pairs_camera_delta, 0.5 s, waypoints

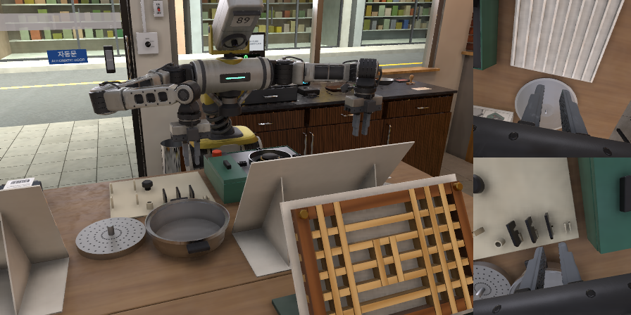R -135 10 1166, 1 93 36, 95 -12 28, 20. L 414 -87 1292, 1 93 37, 95 -12 28, 24. Base. Camera 564, -1 -93 -36

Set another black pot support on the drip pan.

R: position x=-3 y=+93 z=+33 rotation rx=+0.4 ry=-0.1 rz=+0.3 | L: position x=+0 y=+0 z=+0
